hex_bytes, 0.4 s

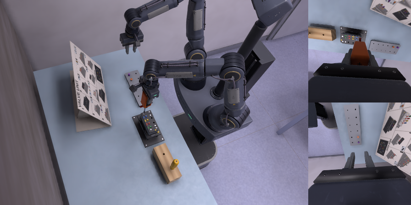R 7 1062 915, 0 100 0, -91 0 -41, 29. L 98 1066 632, 0 100 0, -46 0 89, 42. Base. Camera 1349, 11 86 49, 99 -12 0

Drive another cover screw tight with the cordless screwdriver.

800800800800800800BBB7F48027FF800800800B52800800800
